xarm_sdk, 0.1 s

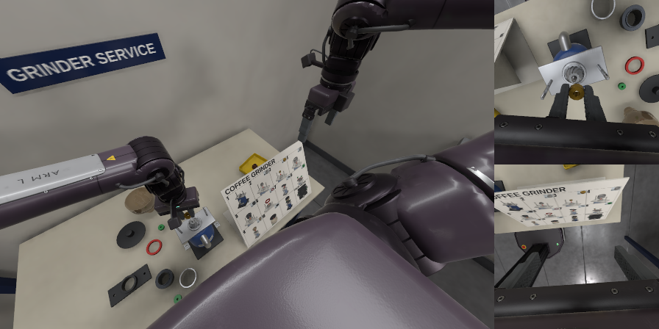R 283 -427 464, 0 0 -100, 0 -100 0, 110. L 408 -30 224, 0 1 -100, 40 92 1, 21. Base. Camera 114 -51 751, 50 -39 -77, -62 -79 0
right.set_servo_cartesian([282.8, -427.2, 463.8, -179.9, 0.1, 0.0])
right.set_gripper_position(850)
left.set_servo_cartesian([408.3, -29.6, 223.7, 179.6, -0.5, 156.7])
left.set_gripper_position(165)
base.move(0.0, 0.0, 0.0)

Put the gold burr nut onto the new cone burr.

right.set_servo_cartesian([283.6, -426.8, 463.7, -179.9, 0.1, 0.0])
left.set_servo_cartesian([407.0, -32.6, 208.9, 179.8, -0.3, 160.1])
left.set_gripper_position(0)
